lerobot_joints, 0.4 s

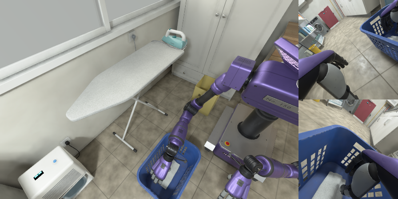R joints 36 25 -15 85 19 -56 13, 868 -456 143, -1 0 -100, 100 0 -1, 55, tips 26 41 218, 37 122 219, 7 123 219, -22 123 213, -48 127 191. L joints 35 5 -50 110 -16 -89 49, 662 -5 261, 0 0 -100, -100 0 0, 168, tips 26 18 216, 37 -182 218, 7 -183 219, -22 -184 213, -49 -181 180. Torso joints 72. Camera 1195 -330 1591, -51 -42 -75, -62 78 -1
{"right_j1.pos": 35.8, "right_j2.pos": 24.7, "right_j3.pos": -14.6, "right_j4.pos": 85.0, "right_j5.pos": 18.8, "right_j6.pos": -55.7, "right_j7.pos": 13.2, "right_grip.pos": 33, "right_thumb_x.pos": 26.2, "right_thumb_y.pos": 41.1, "right_thumb_z.pos": 217.6, "right_index_x.pos": 36.5, "right_index_y.pos": 122.5, "right_index_z.pos": 219.4, "right_middle_x.pos": 7.2, "right_middle_y.pos": 122.5, "right_middle_z.pos": 219.3, "right_ring_x.pos": -21.7, "right_ring_y.pos": 123.4, "right_ring_z.pos": 212.8, "right_little_x.pos": -48.2, "right_little_y.pos": 127.2, "right_little_z.pos": 191.2, "left_j1.pos": 34.6, "left_j2.pos": 5.5, "left_j3.pos": -50.1, "left_j4.pos": 110.1, "left_j5.pos": -16.0, "left_j6.pos": -89.2, "left_j7.pos": 48.7, "left_grip.pos": 100, "left_thumb_x.pos": 26.3, "left_thumb_y.pos": 18.5, "left_thumb_z.pos": 216.2, "left_index_x.pos": 36.9, "left_index_y.pos": -182.3, "left_index_z.pos": 218.3, "left_middle_x.pos": 7.0, "left_middle_y.pos": -182.9, "left_middle_z.pos": 219.3, "left_ring_x.pos": -21.9, "left_ring_y.pos": -183.9, "left_ring_z.pos": 212.8, "left_little_x.pos": -49.0, "left_little_y.pos": -180.8, "left_little_z.pos": 180.0, "t1.pos": 72.5}

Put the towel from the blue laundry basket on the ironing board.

{"right_j1.pos": 37.8, "right_j2.pos": 22.5, "right_j3.pos": -15.6, "right_j4.pos": 77.6, "right_j5.pos": 17.8, "right_j6.pos": -50.3, "right_j7.pos": 12.0, "right_grip.pos": 33, "right_thumb_x.pos": 26.5, "right_thumb_y.pos": 41.6, "right_thumb_z.pos": 218.1, "right_index_x.pos": 36.5, "right_index_y.pos": 122.0, "right_index_z.pos": 219.9, "right_middle_x.pos": 7.2, "right_middle_y.pos": 122.2, "right_middle_z.pos": 219.8, "right_ring_x.pos": -21.7, "right_ring_y.pos": 123.3, "right_ring_z.pos": 212.8, "right_little_x.pos": -48.2, "right_little_y.pos": 127.4, "right_little_z.pos": 191.2, "left_j1.pos": 34.6, "left_j2.pos": 5.5, "left_j3.pos": -50.1, "left_j4.pos": 110.2, "left_j5.pos": -16.1, "left_j6.pos": -89.3, "left_j7.pos": 48.6, "left_grip.pos": 100, "left_thumb_x.pos": 26.3, "left_thumb_y.pos": 18.5, "left_thumb_z.pos": 216.2, "left_index_x.pos": 36.9, "left_index_y.pos": -182.3, "left_index_z.pos": 218.3, "left_middle_x.pos": 7.0, "left_middle_y.pos": -182.9, "left_middle_z.pos": 219.3, "left_ring_x.pos": -21.9, "left_ring_y.pos": -183.9, "left_ring_z.pos": 212.8, "left_little_x.pos": -49.0, "left_little_y.pos": -180.8, "left_little_z.pos": 180.0, "t1.pos": 72.2}
